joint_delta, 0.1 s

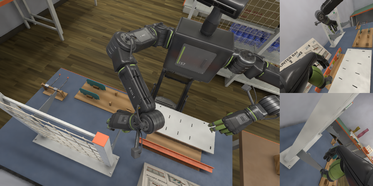R joints 110 18 -117 73 90 -108 129, 541 -211 1017, -12 -5 -99, 9 -99 4, 32, tips 15 23 124, 24 70 125, 7 70 125, -10 40 66, -21 39 60. L joints 79 85 -73 137 92 -46 17, 357 187 1030, 1 -28 -96, -77 61 -19, 32, tips 15 -23 124, 24 -70 125, 6 -70 125, -10 -40 66, -22 -39 59. Torso joints 416. Base. Camera 740 -114 1632, -55 -11 -83, -35 93 11

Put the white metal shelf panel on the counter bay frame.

R539527482564551525535501t500500500i500500500m501500500r500500500l499500499 L501506498503477481590499t500500500i500500500m500500500r500500500l500501500 B500500500
